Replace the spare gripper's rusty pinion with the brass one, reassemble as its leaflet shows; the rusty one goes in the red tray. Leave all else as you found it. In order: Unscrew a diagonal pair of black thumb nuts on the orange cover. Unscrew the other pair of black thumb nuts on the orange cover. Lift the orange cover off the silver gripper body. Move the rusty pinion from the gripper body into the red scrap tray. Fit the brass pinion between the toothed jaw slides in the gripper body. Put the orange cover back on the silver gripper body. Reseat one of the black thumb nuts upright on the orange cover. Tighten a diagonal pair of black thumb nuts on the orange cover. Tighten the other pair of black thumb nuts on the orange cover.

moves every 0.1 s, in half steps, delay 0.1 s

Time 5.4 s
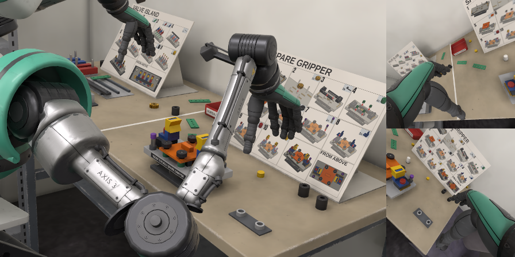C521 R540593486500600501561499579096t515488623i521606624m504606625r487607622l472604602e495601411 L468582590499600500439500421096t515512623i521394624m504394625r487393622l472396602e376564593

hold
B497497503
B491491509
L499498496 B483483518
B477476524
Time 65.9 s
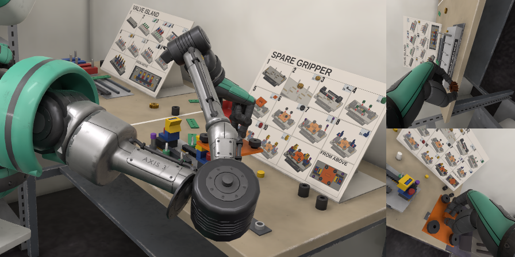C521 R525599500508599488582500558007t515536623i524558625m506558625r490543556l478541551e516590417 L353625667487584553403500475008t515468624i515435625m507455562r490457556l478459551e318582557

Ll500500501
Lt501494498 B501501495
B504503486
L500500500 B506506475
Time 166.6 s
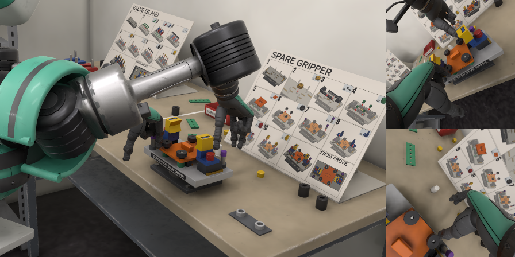C521 R528626554494596474560524576082t512504626i524601626m506601625r490540566l478539559e517548465 L479625538496599516430509429060t515508624i514409627m507456574r490460565l479461559e389585555

R470500493t501488498 L527500514i499485496
R471500509t504488498 L529500493i502486496
R471498521t508491499 L527498477
R479498530t511497500 L519498466i504499500e526492484
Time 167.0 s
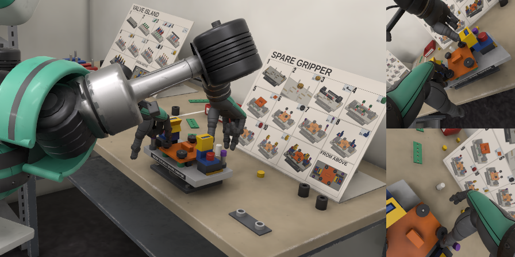C521 R524627554493596474559525577096t507489622i524601626m506601625r490540566l478539559e517547465 L484625539496599516431509428068t515508624i513392622m507456574r490460565l479461559e391585554

R494498536t511502502 L507498466i503503502
R510500535t507505502 L495500470i502505502
R522500523t503506502 L484502476i500507503
R527500506t498504501 L478500487i499506502
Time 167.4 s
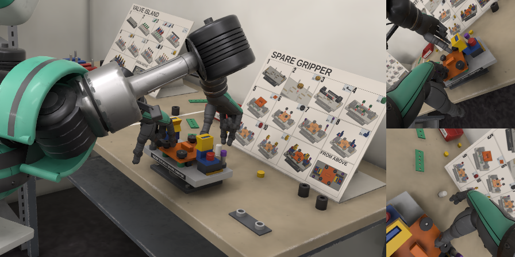C521 R524626561493596474559525576096t519490624i524601626m506601625r490540566l478539559e515548472 L484625532496599516430509429067t515507624i517395624m507456574r490460565l479461559e395584551

R529500489t496503501 L474500502i499505502
R523500478t496501500 L477498518i498505501
R517500467t490501500 L479500532i498506501
R506504461 L488502540i494502500
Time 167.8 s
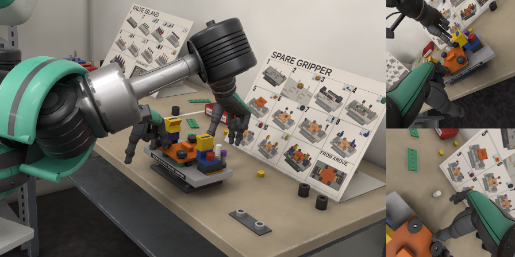C521 R528625559493597475560524576087t530499625i524601626m506601625r490540566l478539559e516548469 L479625534497599516430509429062t515507624i518405627m507456574r490460565l479461559e390585554

R493510459t482494498 L506502536
R480510465t481487497 L518498523i497493498
R470508479t482478495 L524496508i499491498
R468510491t481470494e501504504 L527496491i501490497
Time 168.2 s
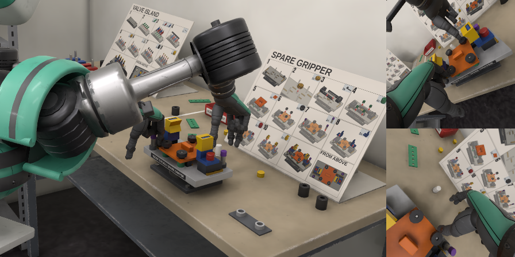C521 R526625556493597475561524576069t518517627i524601626m506601625r490540566l478539559e517547466 L481626541496599515431508428062t515508624i512404626m507456574r490460565l479461559e390585555

R470512503t484463492 L527496477i503491498
R479510510t489458489 L522496462i505494499
R492506513t495456487 L513496453i506498500e522494486
R502502514t501456486 L497496456i505503501e513494492
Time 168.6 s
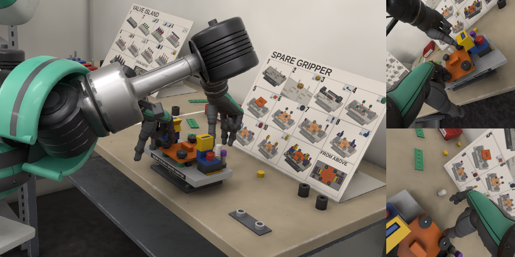C521 R524627560493596474560525576079t504507625i524601626m506601625r490540566l478539559e516548470 L486626536496599515431508428068t515508624i515392623m507456574r490460565l479461559e395584551

R512498508t503458485 L482496466i502505502
R516494497t504462486 L474496480i499502500
R517492483t503468486 L471498497
R515490469t503471487 L474498512
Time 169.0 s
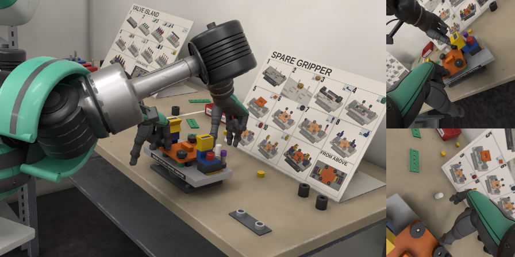C521 R528627561494597475559524577093t514492624i524601626m506601625r490540566l478539559e516549471 L482625532497599516430509429063t515507624i517402626m507456574r490460565l479461559e393585552

R506492461 L478498526i497497499
R495494456t494472487 L485496533i497494498
R478498455t490471487 L498496539i497491497
R467502461t487468487 L508496537i498487496
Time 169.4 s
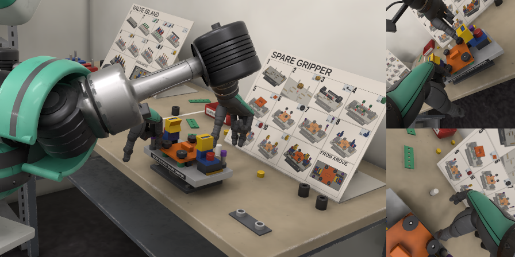C521 R529625557494597476561523576082t523504627i524601626m506601625r490540566l478539559e517548466 L479626539496599515430508429062t515508624i514406627m507456574r490460565l479461559e388585555

R461508472t485463486 L507496515i500489497
R461510484 L500496498i501494498
R461512494t489457485 L497494492i501499500
R470510505t493455485 Li501502501
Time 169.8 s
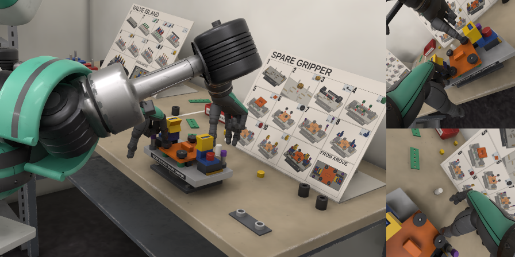C521 R524625558493596475560524576074t510512626i524601626m506601625r490540566l478539559e516547468 L481626542496599515430508429066t515508624i514397624m507456574r490460565l479461559e388585555

R486508511t499454485
R500504512t504456486
R511500504t508460486 Li500501500
R519494493t510465487
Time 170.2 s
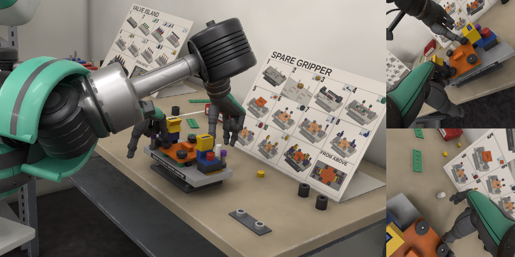C521 R526627562494596474559525577090t507496624i524601626m506601625r490540566l478539559e515549472 L481626541496599515430508429065t515507624i515399625m507456574r490460565l479461559e388585555

R524492476t509469488
R523492470t506472488
R510494476t501474488
Rt495475489
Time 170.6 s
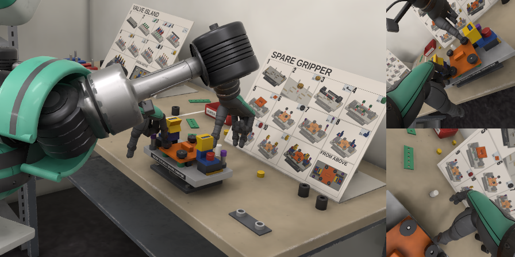C521 R531627559494597475560524577095t524491624i524601626m506601625r490540566l478539559e516549470 L480625542496599515430508429064t515507624i515400625m507456574r490460565l479461559e388585555

Rt493475489
Rt492476489
Rt491476490
Rt490477490
Rt486478490 L495496493
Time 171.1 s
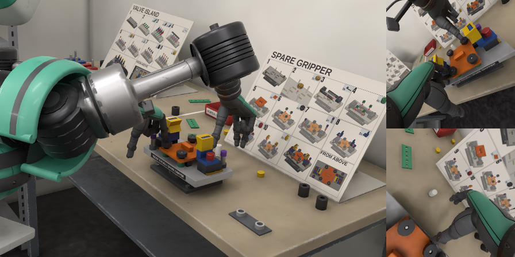C521 R531627559494597475561524576095t525491624i524601626m506601625r490540566l478539559e516549469 L481626542496599515430508429065t515507624i515399625m507456574r490460565l479461559e388585555

Rt483478490
Rt482478490
Rt489481490
Rt501502501
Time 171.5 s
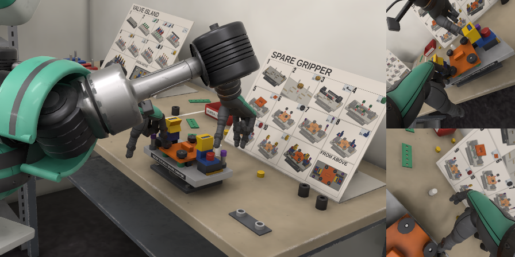C521 R531627558494596474560524576096t509480619i524601626m506601625r490540566l478539559e517549469 L480625541496599516430509429065t515507624i515399625m507456574r490460565l479461559e388585555

Rt507514506 L500500500
R500500490t508518508
R497500472t505512505
R497500470t503507503
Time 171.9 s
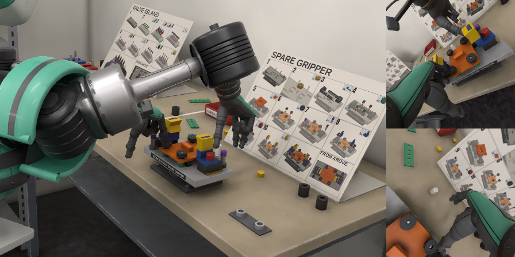C521 R531627556493596474559525576096t513489623i524601626m506601625r490540566l478539559e517549466 L480625541496599516430509429065t515507624i515399625m507456574r490460565l479461559e388585555

Rt502502501
Rt501501500
hold
hold
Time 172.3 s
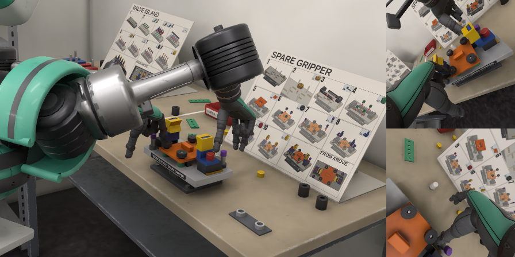C521 R530627553493596474560525576092t515494625i524601626m506601625r490540566l478539559e518549464 L480625541496599516430509429065t515507624i515399625m507456574r490460565l479461559e388585555

R500498498
hold
R489496496 L506498497
R474496492502500500500 L515498495
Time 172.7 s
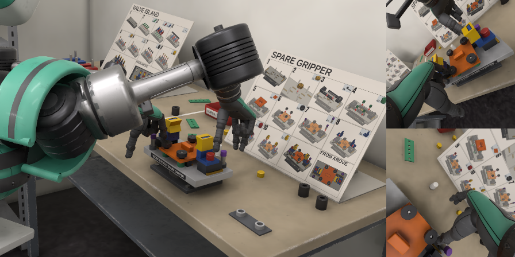C521 R530627553493596474560525576093t515493624i524601626m506601625r490540566l478539559e518549464 L480625541496599516430509429065t515507624i515399625m507456574r490460565l479461559e389585555

R467496495 L522498486
R468498503t502499500 L524498474e526492484
R472498517 L518500465i503501501
R476498526500500500500t505501501 L507500458i505505502
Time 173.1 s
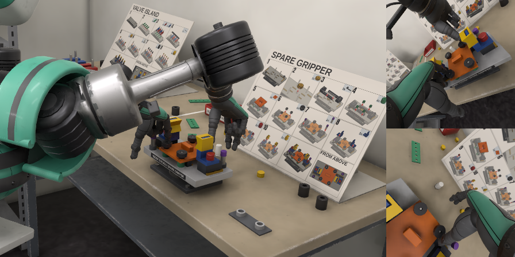C521 R524626553494596475559524577095t511491623i524601626m506601625r490540566l478539559e517547465 L484625538496599516431509428068t515507624i512393623m507456574r490460565l479461559e393584552

R487500533t507503502 L494502463i504509504
R502500536t507506503 L479502473i502512504
R515500532t505509503 L474502490i500509503
R528500520t502510503 L473500509i499501500
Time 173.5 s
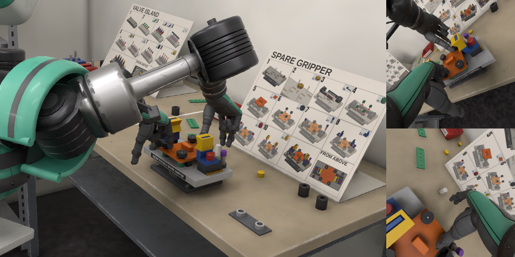C521 R522626559494596474559524577096t518489623i524601626m506601625r490540566l478539559e515548471 L482625531497599516430509429064t515507624i517401626m507456574r490460565l479461559e393585552

R531500501t499506501 L479500522i498497499
R528500483 L485498529
R519500470t495501500 L495498531i499496499
R508500464t494497499 L508498533i499494498
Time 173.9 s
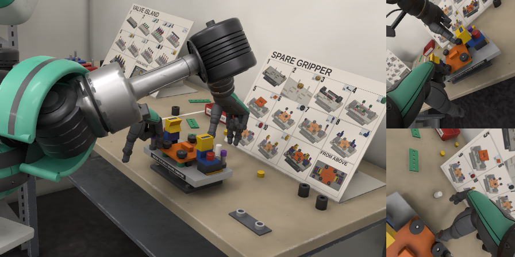C521 R528626559494597475560524577086t520500626i524601626m506601625r490540566l478539559e516549469 L478625536496599516430509429062t515508624i516404627m507456574r490460565l479461559e389585555

R496502466t493492498 L520500525i499492498
R481502469t494487497 L528500508i500493498
R471500483t498486497e505502483 L535498488i501492498e528490483
R467498499t502486498 L540496475i503494499
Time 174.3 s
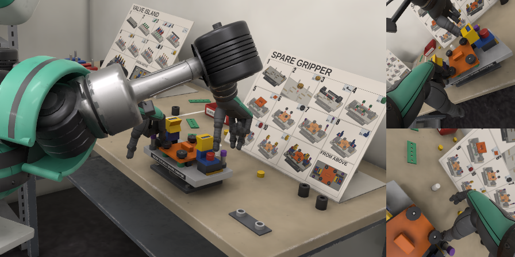C521 R527626553494597475559524577087t510499625i524601626m506601625r490540566l478539559e518548463 L482625540496599516431508428065t515508624i512399625m507456574r490460565l479461559e391584554

R470498517t505490498 L534498474i504499500
R476498528t505495500 L516502487i503502501
R489500534t504499501 Li500503501
R506500534t502504502
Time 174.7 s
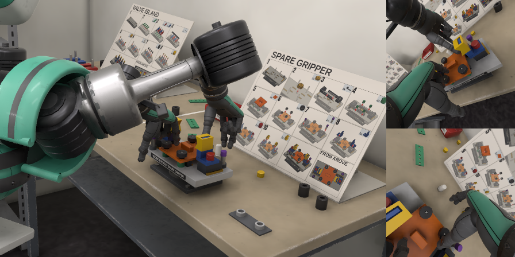C521 R522626556494597475559524577096t514485622i524601626m506601625r490540566l478539559e516548468 L488625536496599516430509429066t515507624i516396624m507456574r490460565l479461559e396584551

R520500525t501507502 Li499503501
R528500512t499507502
R529500493t497507502
R529500479t494508502
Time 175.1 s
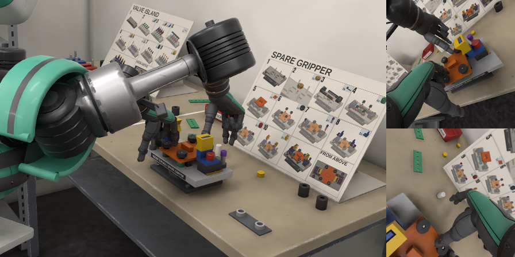C521 R525626561493596475560524577096t522488623i524601626m506601625r490540566l478539559e516549471 L487625537496599516430509429065t515507624i515399625m507456574r490460565l479461559e395584551

R523502470t489508502
R514504461t487507502
R503508457t480505501
R491510459t477501500
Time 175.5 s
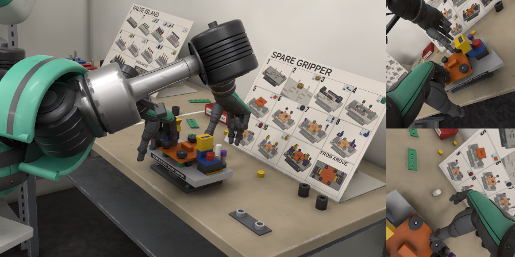C521 R527625557493597475561524576088t535498625i524601626m506601625r490540566l478539559e517548466 L487625537497599515430509429065t515507624i515399625m507456574r490460565l479461559e395584551

R483514470t473496499
R479516485t470490498
R482510503t468488496
R490506516t470494496
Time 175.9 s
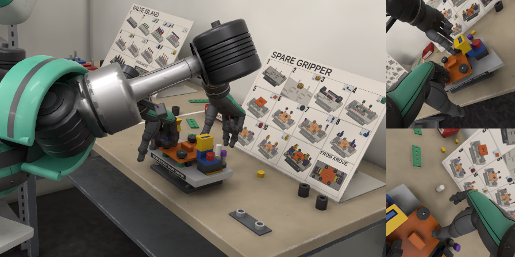C521 R522626554493596474561525576093t521493625i524601626m506601625r490540566l478539559e517548466 L487625537496599516430509429065t515508624i515399625m507456574r490460565l479461559e396584551

R501502528t479501496
R513500532t489505499
R522502525t498508502
R526502510t505507503
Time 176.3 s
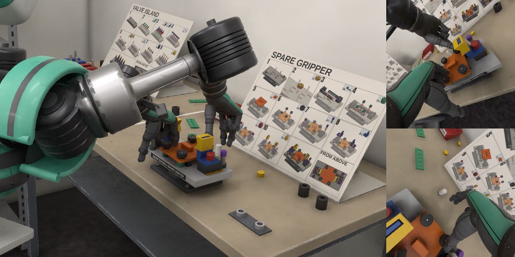C521 R523626560493596474560524576096t495489620i524601626m506601625r490540566l478539559e515548471 L488625536496599516430509429065t515508624i515399625m507456574r490460565l479461559e396584551

R531502491t509507504
R538502475t512508504
R530502475t511507503
Rt510500501
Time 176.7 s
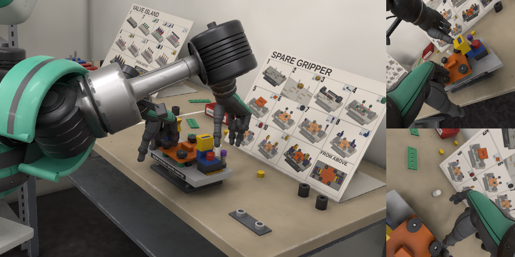C521 R530626558494596474560524577090t506496624i524601626m506601625r490540566l478539559e517550468 L488625537496599516430509429065t515508624i515399625m507456574r490460565l479461559e395584551

R501500496t507497501 L500498500
hold
Rt502498500
hold
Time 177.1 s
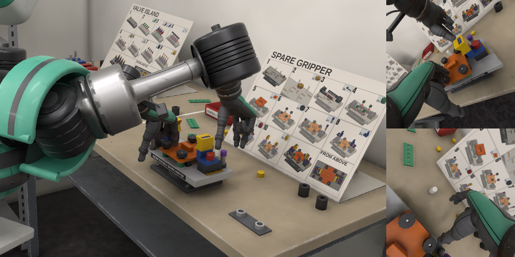C521 R531626557494597475559524577093t515493624i524601626m506601625r490540566l478539559e517550467 L488625537496599516430509429065t515508624i515399625m507456574r490460565l479461559e396584551

R500498500
L500502502
L501502504
hold
hold
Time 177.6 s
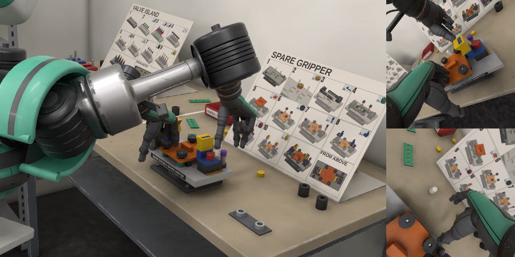C521 R531626557494597475559524577093t515493624i524601626m506601625r490540566l478539559e517549467 L488625537496599516430509429065t515508624i515399625m507456574r490460565l479461559e396584551

R492500489
R483498481
R476498478
R471498485
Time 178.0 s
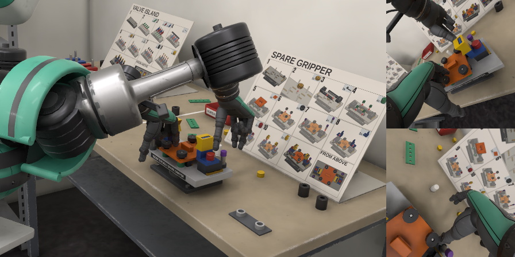C521 R528626554494597475559524577090t512496625i524601626m506601625r490540566l478539559e518549464 L488625537496599516430509429065t515508624i515399625m507456574r490460565l479461559e396584551

R469500497
R468498513t505496500
R472498529t508497500
R484500537t510501501
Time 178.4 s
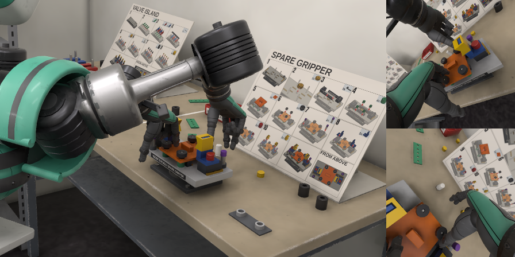C521 R523626554494596474559524577096t509488623i524601626m506601625r490540566l478539559e517548465 L488625537496599516430509429065t515508624i515399625m507456574r490460565l479461559e396584551

R502500538t510506502 L500500502
R518502534t507509503
R527502516t502507502
R528500499t498502501
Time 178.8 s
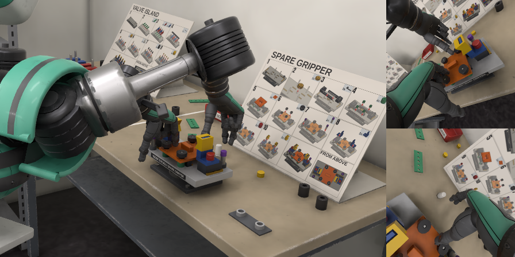C521 R525627562494596474559524577092t520494625i524601626m506601625r490540566l478539559e515549472 L488626537496599516430509429065t515508624i515399625m507456574r490460565l479461559e396584551

R526498484t495500500
R520498474t496498499
R509498466t494496499
R496500464t494494498
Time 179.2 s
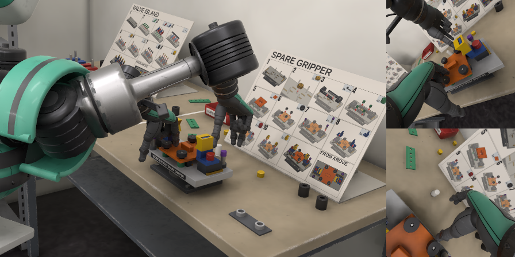C521 R529626558494597475560524577087t519499626i524601626m506601625r490540566l478539559e516549469 L488625537496599516430509429065t515508624i515399625m507456574r490460565l479461559e396584551

R482502466t494490497
R470498481t499490498
R465498500t502491498e500500498
R470500515t503495499
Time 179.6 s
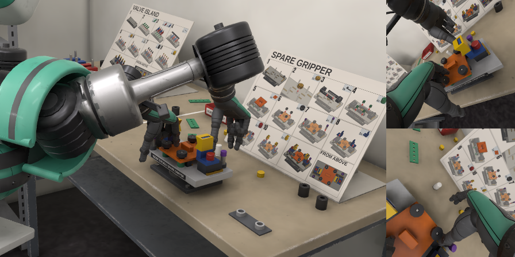C521 R525626553494597475559524577096t511489623i524601626m506601625r490540566l478539559e518548464 L488625537496599516430509429065t515508624i515399625m507456574r490460565l479461559e396584551

R478502528t504499500
R489498534t505502501
R505500532t504506502
R519500527t503508503
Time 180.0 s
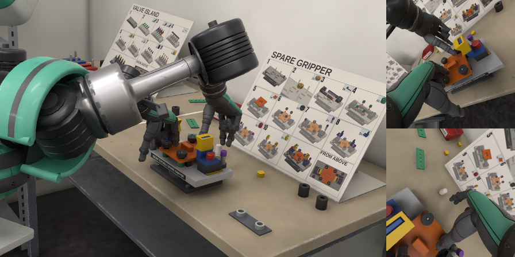C521 R522626559494596474559524577096t516486622i524601626m506601625r490540566l478539559e516548470 L488625537496599516430509429065t515508624i515399625m507456574r490460565l479461559e396584551

R527500514t500508503
R530502499t498507502
R528500483t497505501
R523500470t493503501
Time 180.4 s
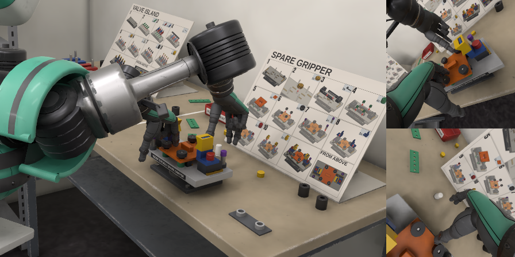C521 R528626561494596474560524577091t520495625i524601626m506601625r490540566l478539559e516550471 L488625537496599516430509429065t515508624i515399625m507456574r490460565l479461559e396584551

R508500464t494501500
R494500464t495497499
R479500471t496493498
R471498485t499494498
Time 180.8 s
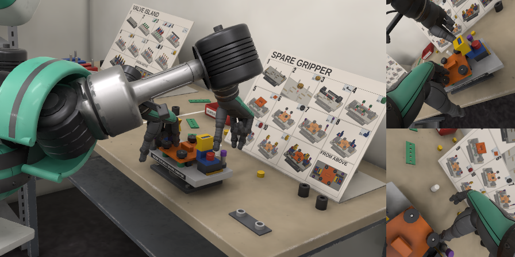C521 R528626553494597475560524577088t511498625i524601626m506601625r490540566l478539559e518549464 L488625537496599516430509429065t515508624i515399625m507456574r490460565l479461559e396584551

R468498501t501493498
R470498517t504493499
R477498530t508495500
R486498537t510500501
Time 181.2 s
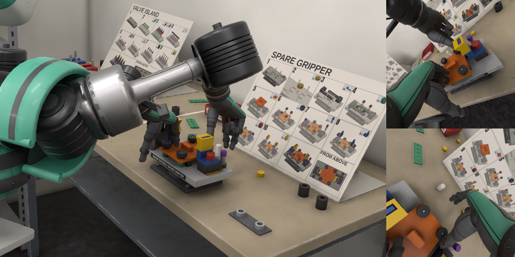C521 R523626555494596474559524577096t508486621i524601626m506601625r490540566l478539559e517548467 L488625537496599516430509429065t515508624i515399625m507456574r490460565l479461559e396584551

R502500536t511505503
R519502531t508508503
R529500515t503509502
R530500497t499505501
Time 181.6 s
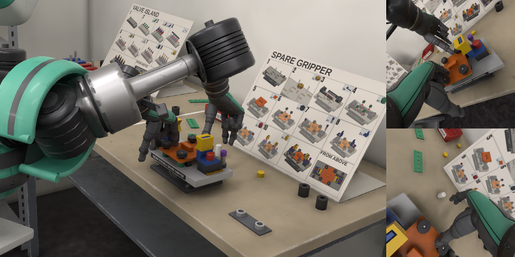C521 R525626562494596474559524577095t520491624i524601626m506601625r490540566l478539559e515549472 L488625537496599516430509429065t515508624i515399625m507456574r490460565l479461559e396584551

R525498480t497502501
R519498470t497499500
R505500459
R494502452t493493498
